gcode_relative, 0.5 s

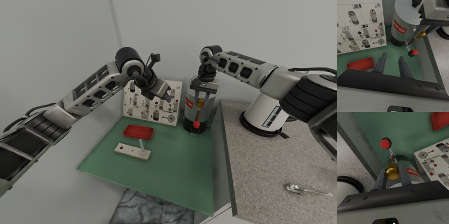R 576 -108 271, 0 0 -100, 37 93 -1, 32. L 518 57 328, 51 -35 -79, -56 -83 0, 34. Base. Head 5 40. Camera 125 7 582, 76 7 -64, 9 -100 0

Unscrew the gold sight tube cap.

T1 G91 G1 X0.2 Y-0.4 Z-0.5 A0.0 B0.0 C41.7 S46.8
